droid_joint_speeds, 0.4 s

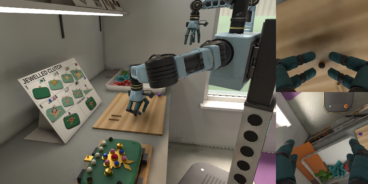R joints -1 140 24 114 -36 84 123, 365 -248 327, 0 0 -100, 0 100 0, 112, tips 19 -66 131, 19 66 131, -19 66 131, -19 -66 131. L joints 75 82 -92 121 -97 80 138, 361 331 24, -7 -1 -100, -14 99 0, 22, tips 19 19 109, 19 -19 109, -19 -19 109, -19 19 109. Torso joints 628. Base. Camera -167 1001 476, 58 -73 -36, -78 -62 0

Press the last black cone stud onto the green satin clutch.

[0.00, 0.00, 0.00, 0.00, 0.00, 0.00, 0.00, 0.00, 0.000, 0.000, 0.000, 0.000, 0.000, 0.000, 0.000, 0.000, 0.000, 0.000, 0.000, 0.000, -0.05, -0.03, -0.02, -0.03, -0.04, -0.06, 0.00, 0.81, 0.000, 0.000, 0.000, 0.000, 0.000, 0.000, 0.000, 0.000, 0.000, 0.000, 0.000, 0.000, 0.000, 0.000, 0.000, 0.000]
